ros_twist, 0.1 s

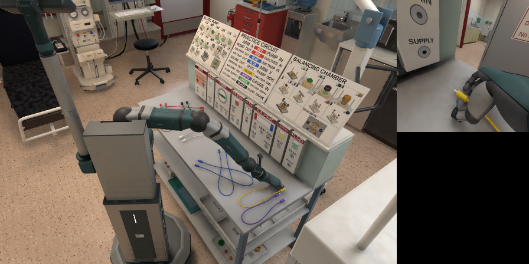R -19 -748 846, 36 -33 -87, -66 -75 0, 14, tips 18 26 105, 17 68 107, 6 43 74. Base. Camera -916 -303 1978, 77 -3 -64, -4 -100 0

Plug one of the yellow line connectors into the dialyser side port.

twist: {linear: {x: 0.000, y: 0.000, z: 0.000}, angular: {x: 0.00, y: 0.00, z: 0.00}}
gripper: {position: 0.008}
thumb: {thumb_x: 0.000, thumb_y: 0.000, thumb_z: 0.000}
index: {index_x: 0.000, index_y: 0.000, index_z: 0.000}
middle: {middle_x: 0.000, middle_y: 0.000, middle_z: 0.000}
cmd_vel: {linear: {x: 0.000, y: 0.000}, angular: {z: 0.00}}
